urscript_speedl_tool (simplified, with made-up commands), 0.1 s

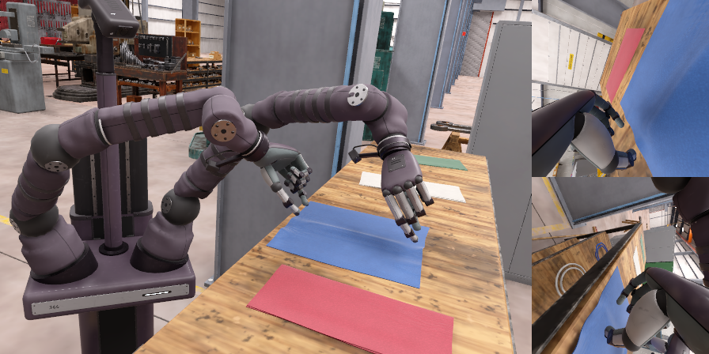R 97 331 822, 60 75 -27, 41 0 91, 24, tips 15 13 140, 15 70 140, 7 35 80, -9 32 70, -22 32 63. L 311 328 725, 49 84 -23, 42 0 91, 24, tips 15 -14 140, 15 -71 141, 6 -35 80, -9 -32 70, -22 -32 63. Camera 1575, 2 32 95, 100 -7 0

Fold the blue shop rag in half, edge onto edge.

right: speedl(in_tool([0.042, 0.002, 0.045, 0.00, 0.00, 0.00]), a=5)
right: rq_move(201)
right: set_thumb([0.000, 0.000, 0.000])
right: set_index([0.000, 0.000, 0.000])
right: set_middle([0.000, 0.000, 0.000])
right: set_ring([0.000, 0.000, 0.000])
right: set_little([0.000, 0.000, 0.000])
left: speedl(in_tool([0.042, 0.001, 0.049, 0.00, 0.00, 0.00]), a=5)
left: rq_move(201)
left: set_thumb([0.000, 0.000, 0.000])
left: set_index([0.000, 0.000, 0.000])
left: set_middle([0.000, 0.000, 0.000])
left: set_ring([0.000, 0.000, 0.000])
left: set_little([0.000, 0.000, 0.000])
